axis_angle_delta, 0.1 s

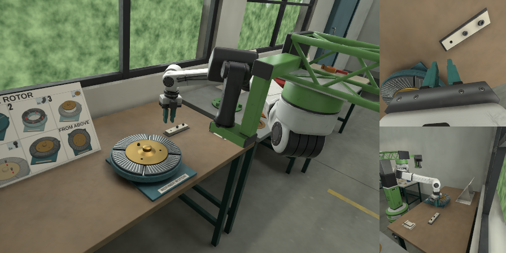R 937 -137 103, 0 1 -100, -40 -92 -1, 24. Base. Camera 169 663 700, 54 -68 -49, -73 -67 13

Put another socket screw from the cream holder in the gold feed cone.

position: 1.0 -4.8 -0.5; rotation: -0.04 -0.06 1.00 9.3
base: 0.0 0.0 0.0
